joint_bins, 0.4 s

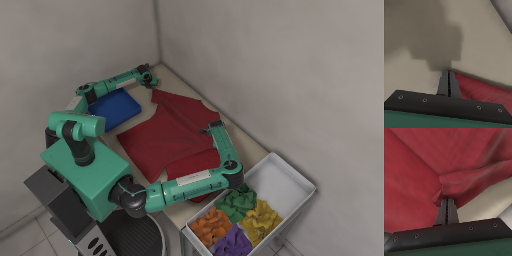R joints 96 39 -114 88 -95 68 -67, 676 -259 56, 14 -9 -99, 87 48 8, 2. L joints 69 36 -70 55 65 -67 46, 817 385 25, 34 2 -94, 43 -89 14, 2. Torso joints 628. Base. Camera -216 -762 1543, 48 38 -79, 62 -79 0

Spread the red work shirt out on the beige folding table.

129 129 129 129 128 129 128 4 128 128 128 128 128 128 128 5 128 128 128 128
